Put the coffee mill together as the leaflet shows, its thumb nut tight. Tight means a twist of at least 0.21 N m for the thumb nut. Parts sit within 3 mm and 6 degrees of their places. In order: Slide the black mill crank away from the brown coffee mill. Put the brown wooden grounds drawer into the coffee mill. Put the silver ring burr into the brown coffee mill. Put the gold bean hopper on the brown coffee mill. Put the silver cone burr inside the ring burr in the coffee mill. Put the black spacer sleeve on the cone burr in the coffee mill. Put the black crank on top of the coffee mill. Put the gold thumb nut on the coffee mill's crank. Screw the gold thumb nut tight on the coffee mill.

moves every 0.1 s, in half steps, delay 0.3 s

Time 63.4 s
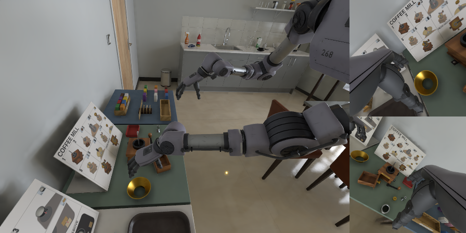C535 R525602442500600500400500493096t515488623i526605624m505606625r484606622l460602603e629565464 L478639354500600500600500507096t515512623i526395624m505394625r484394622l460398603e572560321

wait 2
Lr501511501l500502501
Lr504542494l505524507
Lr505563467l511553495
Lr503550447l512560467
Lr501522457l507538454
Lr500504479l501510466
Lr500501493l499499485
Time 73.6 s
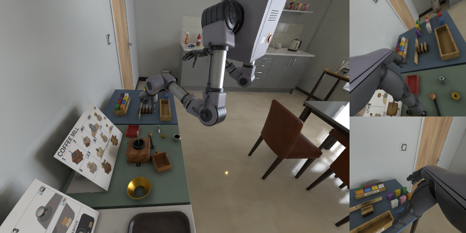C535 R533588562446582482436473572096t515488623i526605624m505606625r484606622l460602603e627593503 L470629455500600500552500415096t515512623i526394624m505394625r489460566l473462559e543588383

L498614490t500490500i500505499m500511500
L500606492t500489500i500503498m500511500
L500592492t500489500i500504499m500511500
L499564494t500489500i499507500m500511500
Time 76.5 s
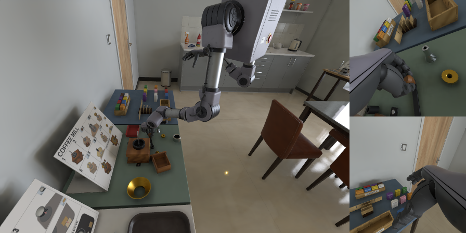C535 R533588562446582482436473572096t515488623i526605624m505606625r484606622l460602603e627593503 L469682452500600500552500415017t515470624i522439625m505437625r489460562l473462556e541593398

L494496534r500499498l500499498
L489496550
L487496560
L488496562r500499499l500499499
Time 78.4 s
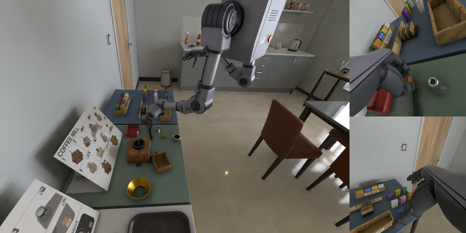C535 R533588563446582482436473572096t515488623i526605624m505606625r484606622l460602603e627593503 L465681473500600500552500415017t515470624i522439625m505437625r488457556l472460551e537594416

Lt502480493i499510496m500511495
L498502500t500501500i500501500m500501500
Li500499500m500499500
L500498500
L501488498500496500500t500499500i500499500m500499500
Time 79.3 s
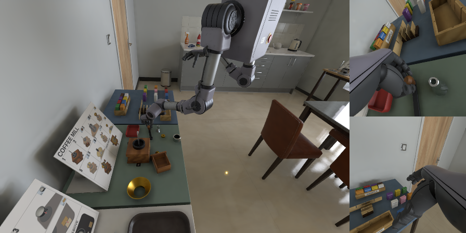C535 R533588562446582482436473572096t515488623i526605624m505606625r484606622l460602603e627593503 L465680473500600500554500416022t515473624i522437626m505435626r488457556l472460551e538594416

L528448419497448503500t500505500i501493500m500495500r500501505l501502506
L535464397495444503500t500509500i501491500m500491499r500501506l500501505
L540476384495442503500t500510500i501490500m500490499l500500504
L541480377495442503500t500511500i501489500m500489500r500501504
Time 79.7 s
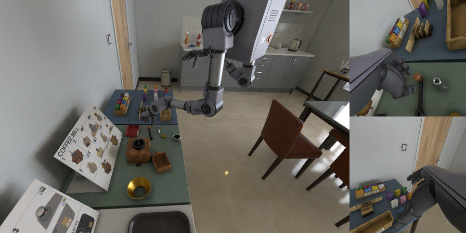C535 R533588563446582482436473572096t515488623i526605624m505606625r484606622l460602603e627593503 L468668464498600498573500432029t515475624i522432626m505431626r488459560l473462554e549594410

L541482375495442503500t500511500i501489500m500489500l500500501
L539480376492442502500t500511500i501489500m500489500
L538482380492444502500t500511500i501489500m500489500
L540492380492442500500t500512500i501489500m500489500
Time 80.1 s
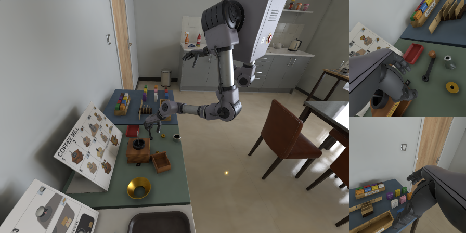C535 R534588563446582482436473572096t515488623i526605624m505606625r484606622l460602603e627593503 L476662439498600494595500469054t515487624i524419626m505418625r489460566l473462559e564589396

L542506379494444499500t500512500i501489500m500489500
L536518393494450499500t500511499i501491500m500489500
L528528411494460499500t501508499i501493499m500491500
L517526443496472499500i500496499
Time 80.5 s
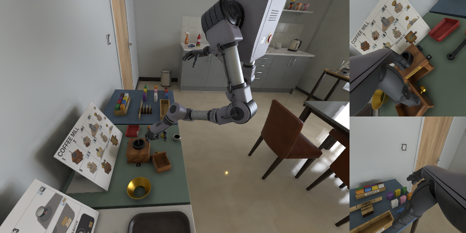C535 R533588562446582482436473572096t515488623i526605624m505606625r484606622l460602603e627593503 L485659413502599490599500511083t515502625i525404626m505404625r489460566l473462559e571581381

L509518469498484499500t500503499
L503510487
L501504496498498500500
L500500500
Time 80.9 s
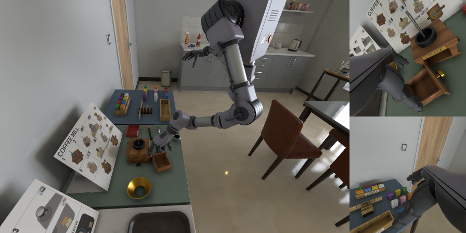C535 R533588562446582482436473572096t515488623i526605624m505606625r484606622l460602603e627593503 L491664397505599488593500536096t515511623i526395625m505394626r489460566l473462559e571576373

hold
hold
hold
L500524502
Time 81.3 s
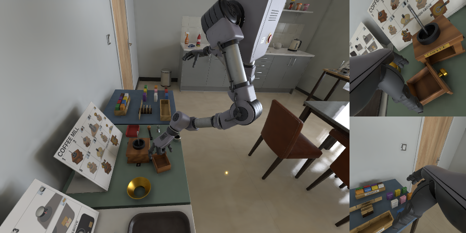C535 R533588563446582482436473572096t515488623i526605624m505606625r484606622l460602603e627593503 L491665396505599487592500538096t515512623i526395625m505394625r489460566l473462559e571576373

L499548504t500493502i500502501m500502500
L499568506t500490502i499505501m500505500
L499574502t500487501i499508501m500509500
L500556500t500489500i499510500m500510500
L502532501t500500499i499510500m500511500
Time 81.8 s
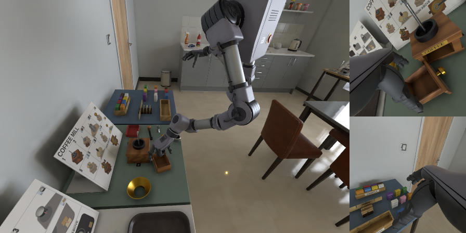C535 R533588562446582482436473572096t515488623i526605624m505606625r484606622l460602603e627593503 L491670396505599487592500538096t515511623i526396625m505394625r489460566l473462559e570578376

Lt500497500i500501500m500502500
L502504500t501480500i500505501m500506500r500499498l500500499
Lt502461497i499512501m500512499r500500497l500500497
Lt503457494i499519501m500520498r500500497
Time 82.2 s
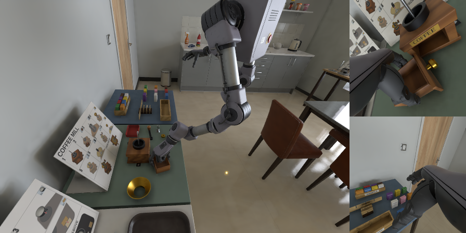C535 R533588562446582482436473572096t515488623i526605624m505606625r484606622l460602603e627593503 L491682397505599487592500538079t515500624i525406626m505405625r489460566l473462559e566583381

Li499520501r500500497
Lt504458493i498523500m500523497r500500497l500500498
Lt504459493i498522500r500500497l500500498
Lt504460493i498521500m500522497r500500497l500500498
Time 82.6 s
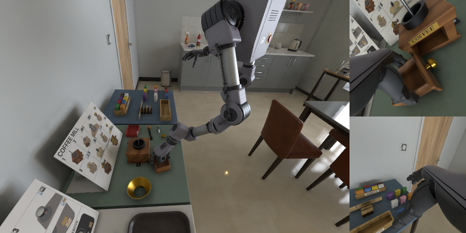C535 R533588563446582482436473572096t515488623i526605624m505606625r484606622l460602603e627593503 L491683397505599487592500538075t514496625i525406626m505405625r489460563l473462557e566583381

L500498500t504462494i499519500m500520498r500499497l500499498
L500492502t503464495m500519498r500499497l500499498
L503482503500504500500t503466496i499517500m500518498l500499498
L512464509500514500500t503470497i499515501m500516499r500499498l500499498
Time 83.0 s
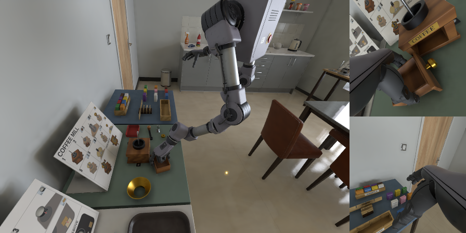C535 R533588563446582482436473572096t515488623i526605624m505606625r484606622l460602603e627593503 L491683397505599487592500538075t514496625i525406626m505406625r489460560l473462555e566583381

L526448516500526500500t503473498i499513501m500514499
L546436530500542500500t503475498i499512501m500513499r500499499l500499499
L561428539500558500500t502476499r500499500
L566426544500568500500t501477499r500499500
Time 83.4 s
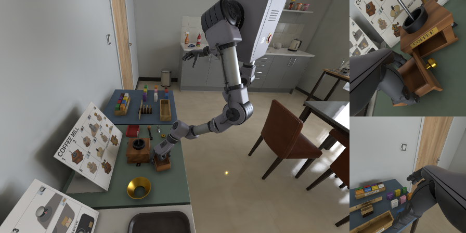C535 R533588563446582482436473572096t515488623i526605624m505606625r484606622l460602603e627593503 L492678398505599487594500534075t515496625i525406626m505406625r488459557l472461552e568581379

L561430541502572500500i499512501m500512499
L542450537502574500500t501471498i499514501m500514499
L519476530502574500500t502468497i499515501m500516499
L493502524502570500500t502467496i499516500
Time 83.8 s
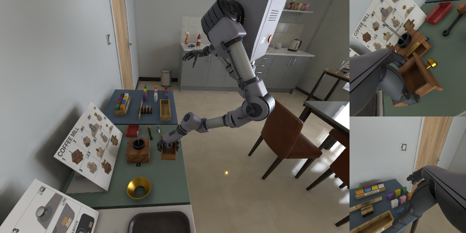C535 R534588562446582482436473572096t515488623i526605624m505606625r484606622l460602603e627593503 L504663406499599485600500494076t515497625i525406626m505406625r488457556l472460551e584570374

L475522516502564500500t503466496
L460534512502562500500
L453542509500564500500t503468497i499515501
L450544508500566500500t502471498i499514501m500515499
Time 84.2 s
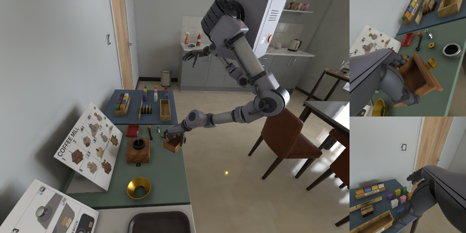C535 R534588562446582482436473572096t515488623i526605624m505606625r484606622l460602603e627593503 L509657413492599488582500443076t515497624i525407626m505406625r488457556l472460551e587563369

L448546508500566498500
L448544506500562498500t502472498
R500500500 L456538504500550498500t502471498
L469530501501534498500t503470497
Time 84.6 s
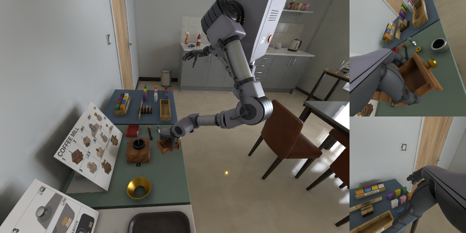C535 R534588563446582482436473572096t515488623i526605624m505606625r484606622l460602603e627593503 L499666415487599493547500412076t515496625i525406626m505406625r488457556l472460551e568569361

L484526500501520498500t503469497i499515501
L487522499m500516499
L494516499500502500500
L498512499
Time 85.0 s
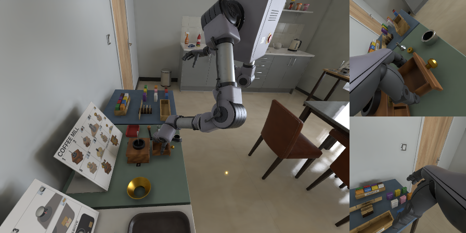C535 R533588562446582482436473572096t515488623i526605624m505606625r484606622l460602603e627593503 L490675416486599498511500401076t515497625i525407626m505406625r488457556l472460551e548573360

L498508500t502469497
L500506500
L500502500
hold
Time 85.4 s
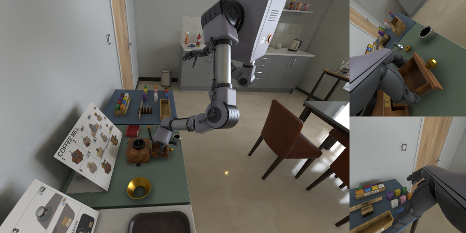C535 R534588562446582482436473572096t515488623i526605624m505606625r484606622l460602603e627593503 L488678416486599499507500400076t515497625i525406626m505406625r488457556l472460551e545575362

hold
hold
L498498499500500498500
L498498499500498498500
L498498499500498498500
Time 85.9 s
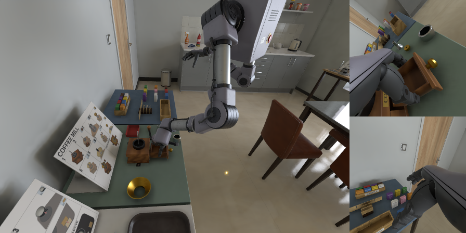C535 R534588562446582482436473572096t515488623i526605624m505606625r484606622l460602603e627593503 L488679416486599499507500400076t515497625i525406626m505406625r488457556l472460551e545576363

L500500498500498498500
L496500499500498498500
L491500498
L487500497
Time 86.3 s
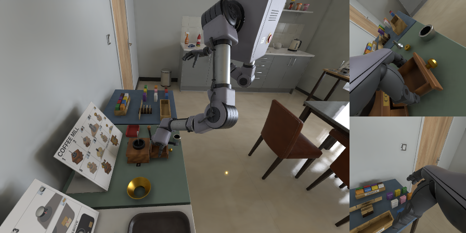C535 R534588562446582482436473572096t515488623i526605624m505606625r484606622l460602603e627593503 L487679416487599499508500400076t515497625i525406626m505406625r488457556l472460551e544576362

L487498499
L492498500
L496500499
hold
